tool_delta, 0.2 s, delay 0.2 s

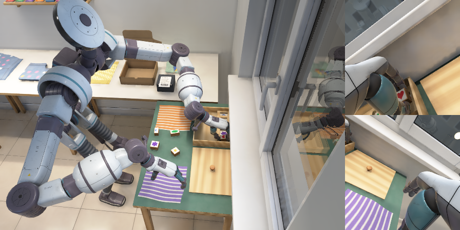R -77 1111 683, 0 100 0, 97 0 -23, 119, tips 21 -13 152, 30 130 154, 6 130 155. L 229 1218 1020, 27 96 -1, -96 27 11, 27, tips 22 -34 153, 30 -81 154, 6 -81 154. Camera 1270, -4 71 71, 100 5 0

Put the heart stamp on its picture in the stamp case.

R500500500 L500500501500500500503t500501500i500499500m500499500
